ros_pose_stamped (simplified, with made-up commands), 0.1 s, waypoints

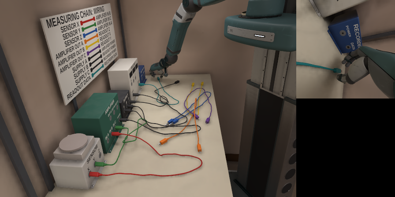R 196 -685 32, -30 -48 -83, 68 -71 17, 35, tips 15 22 124, 24 72 126, 6 72 125. Base. Camera 711 651 567, -28 -86 -44, -93 35 -9
pose: {position: {x: 0.1964, y: -0.6854, z: 0.0323}, orientation: {x: 0.896, y: 0.333, z: -0.232, w: 0.180}}
gripper: {position: 0.0351}
thumb: {thumb_x: 0.0150, thumb_y: 0.0220, thumb_z: 0.1244}
index: {index_x: 0.0236, index_y: 0.0721, index_z: 0.1255}
middle: {middle_x: 0.0061, middle_y: 0.0721, middle_z: 0.1254}
base: {forward: 0.0000, left: 0.0000, turn_left: 0.000}

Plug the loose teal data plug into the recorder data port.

pose: {position: {x: 0.1964, y: -0.6854, z: 0.0143}, orientation: {x: 0.894, y: 0.336, z: -0.234, w: 0.182}}
gripper: {position: 0.0357}
thumb: {thumb_x: 0.0151, thumb_y: 0.0224, thumb_z: 0.1244}
index: {index_x: 0.0235, index_y: 0.0724, index_z: 0.1255}
middle: {middle_x: 0.0061, middle_y: 0.0724, middle_z: 0.1254}
base: {forward: 0.0002, left: 0.0000, turn_left: 0.001}
